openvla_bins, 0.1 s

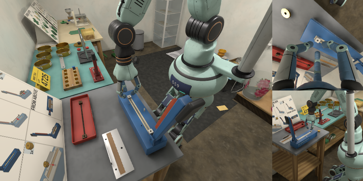R -39 9 585, 3 77 64, 48 55 -68, 28, tips 0 -22 146, 19 11 146, -20 11 146. Base. Camera 498, -2 -74 -67

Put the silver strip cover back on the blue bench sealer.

126 132 122 128 117 119 50 128 128 128 128 128 128 128 128 128 128 128 128
